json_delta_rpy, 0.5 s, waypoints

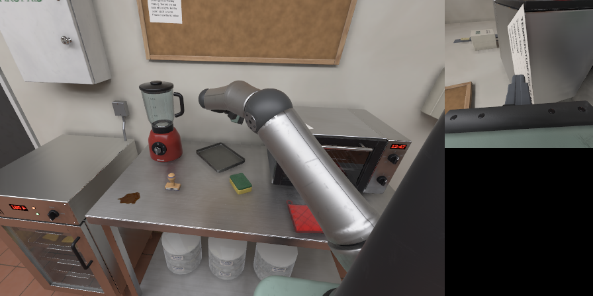R 613 202 290, 25 -92 -31, -8 29 -95, 0. Base. Camera -162 269 579, 86 10 -51, 12 -99 1

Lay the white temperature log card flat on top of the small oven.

{"arm": {"position": {"x": 14.1, "y": -54.4, "z": 8.5}, "rotation": {"roll": 20.1, "pitch": 5.4, "yaw": 1.0}}}
